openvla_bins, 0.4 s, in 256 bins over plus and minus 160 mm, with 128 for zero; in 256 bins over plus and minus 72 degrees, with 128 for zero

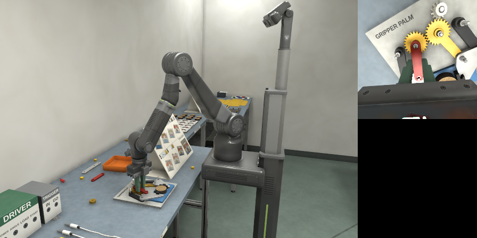R -175 313 1231, 0 97 24, 64 -19 75, 19. Base. Camera 644, 0 -97 -24

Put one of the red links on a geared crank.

128 129 129 128 128 128 79 128 128 128
